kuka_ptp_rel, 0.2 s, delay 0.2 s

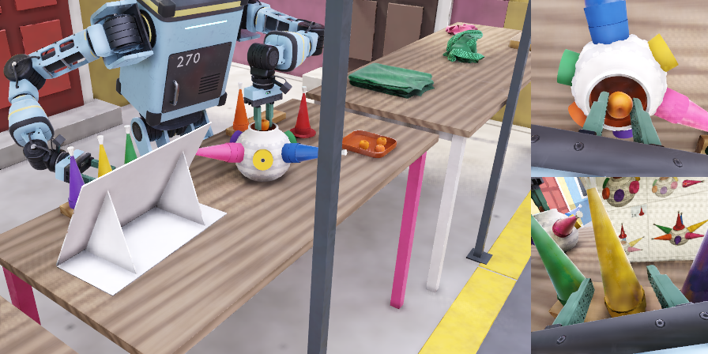R joints 135 135 -147 102 -16 48 -121, 269 -483 74, 83 52 -20, 53 -85 0, 74. L joints 103 4 -86 83 -97 93 73, 466 -45 171, 0 1 -100, -9 -100 -1, 31. Torso joints 463. Base. Camera 1599 -1102 797, -65 61 -46, 68 73 0

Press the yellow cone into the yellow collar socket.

R: PTP_REL {A1 3.51, A2 2.41, A3 -0.25, A4 -1.45, A5 -4.75, A6 1.74, A7 2.79}
R: GRIP(43.7)
L: PTP_REL {A1 -2.48, A2 -0.10, A3 -1.83, A4 -1.00, A5 -2.01, A6 -2.44, A7 -0.53}
L: GRIP(29.3)
SET_torso({t1 1.2})
